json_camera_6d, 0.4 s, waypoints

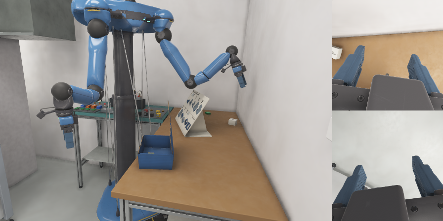R -428 135 881, -3 95 30, 52 27 -81, 80. L 498 -167 1291, 38 92 11, -44 28 -85, 76. Base. Camera 507, 3 -97 -25
{"right": {"position": [-0.428, 0.135, 0.881], "rotation": [0.853, -0.136, 0.503, 0.521, 0.271, -0.810], "gripper": 0.080}, "left": {"position": [0.498, -0.167, 1.291], "rotation": [0.818, -0.271, -0.508, -0.436, 0.285, -0.854], "gripper": 0.076}, "base": [0.000, 0.000, 0.000]}

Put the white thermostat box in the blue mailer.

{"right": {"position": [-0.428, 0.134, 0.881], "rotation": [0.853, -0.135, 0.503, 0.520, 0.270, -0.810], "gripper": 0.080}, "left": {"position": [0.527, -0.181, 1.453], "rotation": [0.862, -0.170, -0.477, -0.395, 0.363, -0.844], "gripper": 0.076}, "base": [0.000, 0.000, 0.000]}
